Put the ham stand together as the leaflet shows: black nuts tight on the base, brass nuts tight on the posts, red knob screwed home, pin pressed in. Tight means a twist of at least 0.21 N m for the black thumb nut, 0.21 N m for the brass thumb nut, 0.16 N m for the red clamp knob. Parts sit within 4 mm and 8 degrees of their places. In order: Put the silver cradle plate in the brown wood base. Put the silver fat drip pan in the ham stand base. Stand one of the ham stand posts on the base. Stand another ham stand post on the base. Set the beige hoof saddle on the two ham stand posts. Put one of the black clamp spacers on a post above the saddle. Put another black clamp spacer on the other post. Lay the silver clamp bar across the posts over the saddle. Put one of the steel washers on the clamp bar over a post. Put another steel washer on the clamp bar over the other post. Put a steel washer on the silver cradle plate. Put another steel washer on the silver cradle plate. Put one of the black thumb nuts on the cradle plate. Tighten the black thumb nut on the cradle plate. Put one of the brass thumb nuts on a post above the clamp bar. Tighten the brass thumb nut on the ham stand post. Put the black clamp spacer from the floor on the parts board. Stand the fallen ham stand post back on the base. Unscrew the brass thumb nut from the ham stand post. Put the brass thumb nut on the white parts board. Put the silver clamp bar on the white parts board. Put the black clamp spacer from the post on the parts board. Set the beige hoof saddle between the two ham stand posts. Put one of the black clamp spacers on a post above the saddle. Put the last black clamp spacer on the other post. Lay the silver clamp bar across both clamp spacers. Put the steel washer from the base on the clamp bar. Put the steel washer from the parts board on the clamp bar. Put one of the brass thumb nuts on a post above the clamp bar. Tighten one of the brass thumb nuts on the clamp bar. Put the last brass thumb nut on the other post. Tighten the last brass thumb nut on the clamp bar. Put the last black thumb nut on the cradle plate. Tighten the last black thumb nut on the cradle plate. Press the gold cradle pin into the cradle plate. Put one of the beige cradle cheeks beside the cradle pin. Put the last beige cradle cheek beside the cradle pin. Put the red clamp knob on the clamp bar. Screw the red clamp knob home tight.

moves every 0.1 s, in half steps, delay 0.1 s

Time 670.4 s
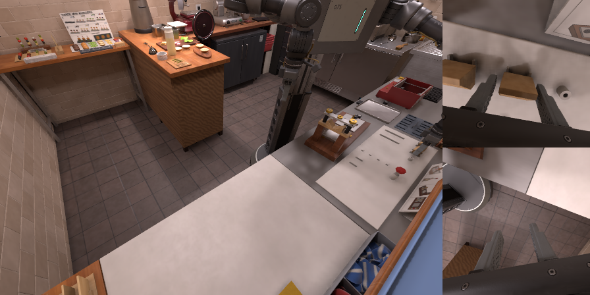C546 R567604426500600500465500406042e515521453 L758676416500600500419500441059e768567462

L500500500500500500460
L500500500500500500460
L500500500500500500460
L500500500500500500490
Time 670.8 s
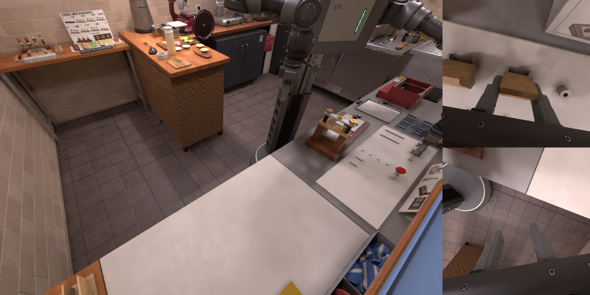C546 R567604427500600500465500406042e515521453 L758676416500600500419500441043e768567462

L500500500500500500490
L500500500500500500490
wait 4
L499482502500502500500
L498466504500506500500
L490460509500522500500
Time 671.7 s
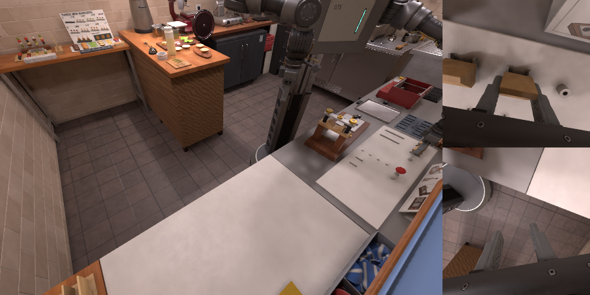C546 R567604426500600500465500406042e515521453 L757674416500600500419500442043e768567463

L479468519500542500500
L462472534501558498500e513464501
L451472545500566500500e516462504
L444472553502570501500
